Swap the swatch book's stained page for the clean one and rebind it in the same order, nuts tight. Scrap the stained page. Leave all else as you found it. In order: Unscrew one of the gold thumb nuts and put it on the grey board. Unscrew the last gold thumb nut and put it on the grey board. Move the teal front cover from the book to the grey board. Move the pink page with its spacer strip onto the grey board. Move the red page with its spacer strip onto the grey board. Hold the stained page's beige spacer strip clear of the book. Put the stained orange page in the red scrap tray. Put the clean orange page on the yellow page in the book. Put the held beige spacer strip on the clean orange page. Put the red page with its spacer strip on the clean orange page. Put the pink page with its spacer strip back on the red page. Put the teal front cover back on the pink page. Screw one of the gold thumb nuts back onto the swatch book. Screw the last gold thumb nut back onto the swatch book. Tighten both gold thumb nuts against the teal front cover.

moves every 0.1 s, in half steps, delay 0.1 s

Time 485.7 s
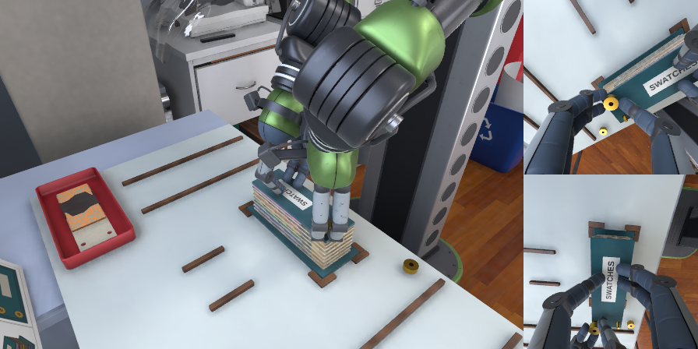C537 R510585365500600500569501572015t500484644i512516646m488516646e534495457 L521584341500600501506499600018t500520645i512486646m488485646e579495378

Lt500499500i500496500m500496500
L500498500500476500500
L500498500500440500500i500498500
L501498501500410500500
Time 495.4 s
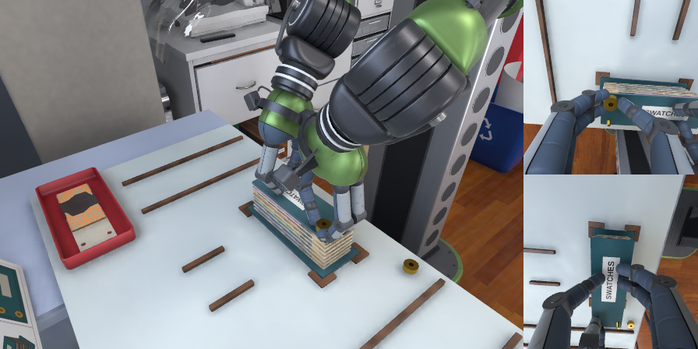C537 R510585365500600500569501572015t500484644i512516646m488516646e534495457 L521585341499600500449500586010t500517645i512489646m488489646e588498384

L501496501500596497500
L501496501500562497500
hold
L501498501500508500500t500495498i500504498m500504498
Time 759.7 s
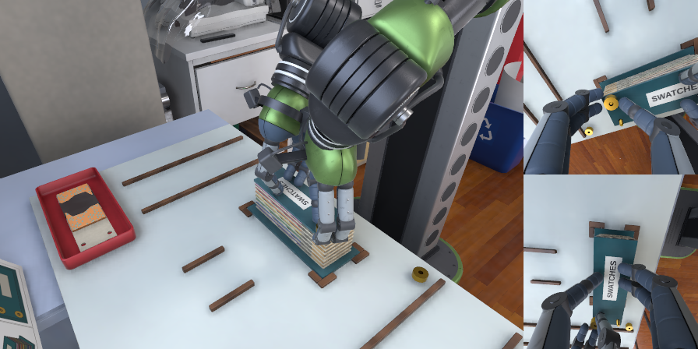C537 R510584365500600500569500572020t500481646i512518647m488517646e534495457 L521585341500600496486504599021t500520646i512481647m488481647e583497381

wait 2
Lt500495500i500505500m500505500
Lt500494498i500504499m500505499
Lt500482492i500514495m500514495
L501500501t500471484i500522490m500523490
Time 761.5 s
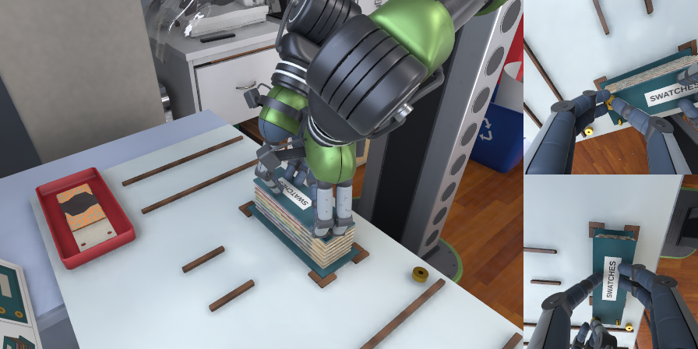C537 R510584365500600500569500572020t500481646i512518647m488517646e534495457 L520584341499600496486504599002t500509643i512491645m488490645e583497381

L504508501500478497500t500503502i500498501
L506508503499458499500m500499500
L506508503500460500500t500504502i500499500m500499500
Li500499500
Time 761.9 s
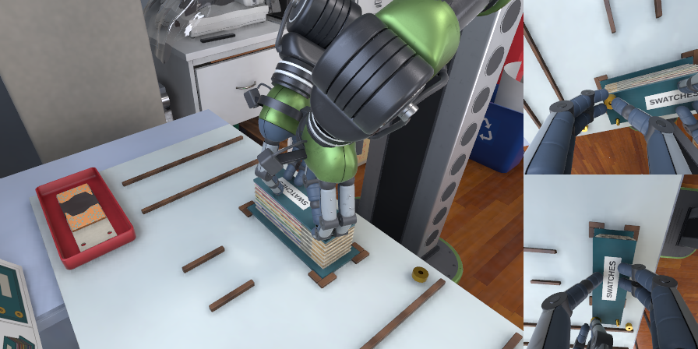C537 R510584365500600500569500572020t500481646i512518647m488517646e534495457 L521584341501600496471504596004t500509643i512488646m488488646e584497382

hold
hold
L501506501499500499500t500501501m500501500
Lt500496499i500503499m500504499
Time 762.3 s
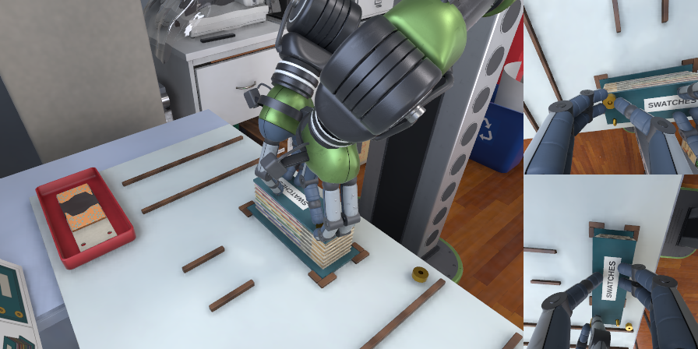C537 R510584365500600500569500572020t500481646i512518647m488517646e534495457 L521584341501600497465503594010t500514645i512487646m488487646e585498383

Lt500495499i500503499m500503499
L501500501t500496499i500502499
Lt500498500
hold
Li500500501
Lm500499500
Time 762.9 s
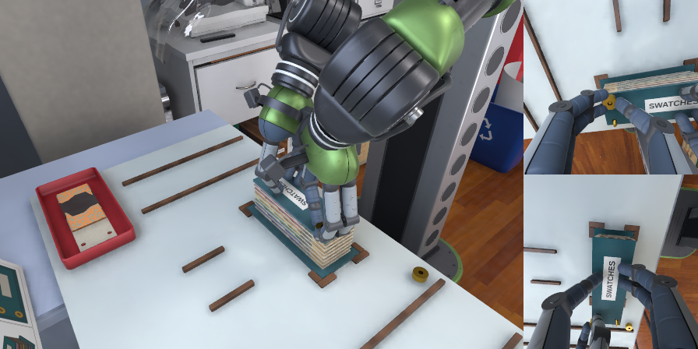C537 R510584365500600500569500572020t500481646i512518647m488517646e534495457 L521585341501600496465504594008t500513645i512488645m488489645e585498383

Lt500499499
Lm500499501
Lt500499500
Lt500499500i500500499
Lt500498500
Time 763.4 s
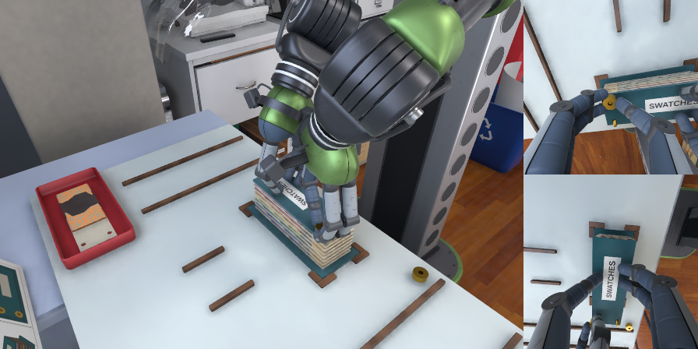C537 R510584365500600500569500572020t500481646i512518647m488517646e534495457 L521585341501600496465504594010t500514645i512488647m488487646e585498383

Lt500499500i500499500
Lt500499500
hold
hold
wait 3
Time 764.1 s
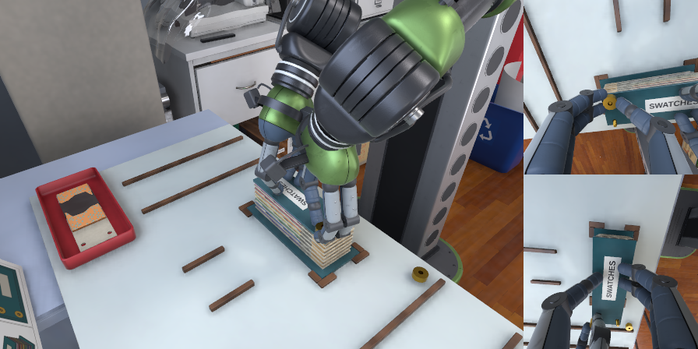C537 R510584365500600500569500572020t500481646i512518647m488517646e534495457 L521585341501600496465504594011t500515646i512487646m488487647e585498383

Lt500499500
hold
hold
hold
L501496501t500497499i500502499m500501499
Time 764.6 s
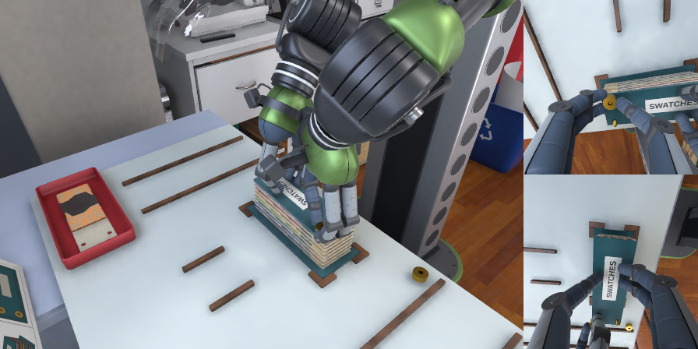C537 R510584365500600500569500572020t500481646i512518647m488517646e534495457 L521585341501600496465504594011t500515646i512487647m488487647e585498383

L500492500t500494498i500504499m500504499
L499488499
L499488499t500494498m500504499
Li500502499
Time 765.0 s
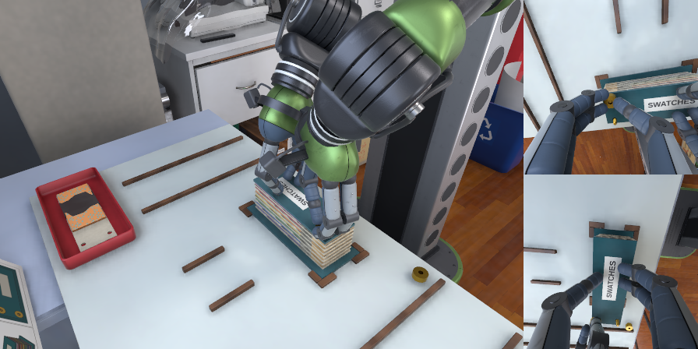C537 R510584365500600500569500572020t500481646i512518647m488517646e534495457 L521583341501600496465504594004t500511644i512489646m488489646e585498383

hold
Lt500499500i500499500m500500499
Li500499501
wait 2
Lm500500501
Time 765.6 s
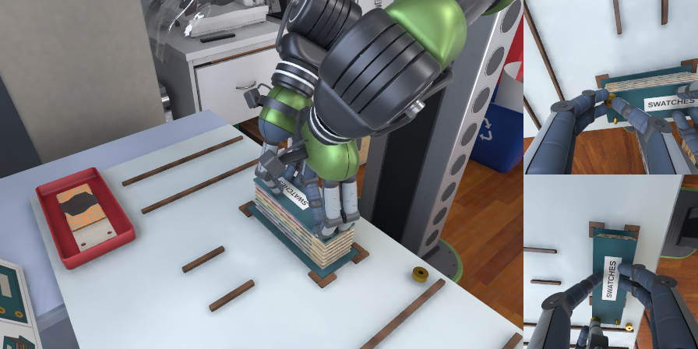C537 R510584365500600500569500572020t500481646i512518647m488517646e534495457 L521583341501600496465504594003t500510644i512489646m488490645e585498383

L501504501
L501506501t500501501
L501508501
L501508501t500502501
L501508501m500499500
